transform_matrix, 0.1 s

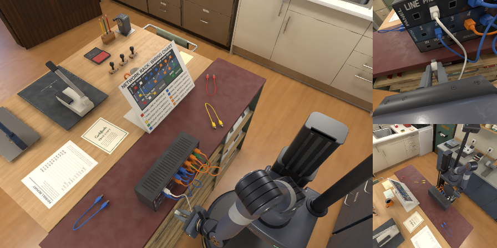R 313 -312 912, 1 -84 -55, -100 -4 3, 15. Base. Camera 551 -113 2005, -47 -33 -82, -58 82 0
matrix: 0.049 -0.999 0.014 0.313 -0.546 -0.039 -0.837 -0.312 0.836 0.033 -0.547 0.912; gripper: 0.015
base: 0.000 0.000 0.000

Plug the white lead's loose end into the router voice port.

matrix: 0.016 -1.000 0.005 0.313 -0.544 -0.013 -0.839 -0.330 0.839 0.011 -0.544 0.911; gripper: 0.000
